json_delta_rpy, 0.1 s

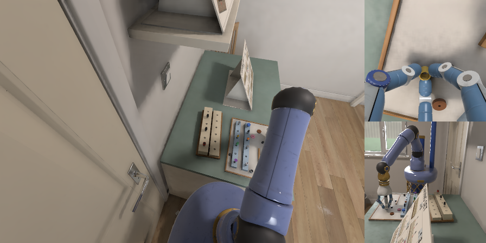R 565 -177 26, 0 0 -100, 13 99 0, 12, tips 0 -15 147, 12 7 147, -12 7 147. Base. Camera 11 172 783, 57 17 -80, 28 -96 0

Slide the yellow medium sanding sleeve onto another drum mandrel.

{"arm": {"position": {"x": 0.2, "y": 0.0, "z": 4.7}, "grip": 0.00}}
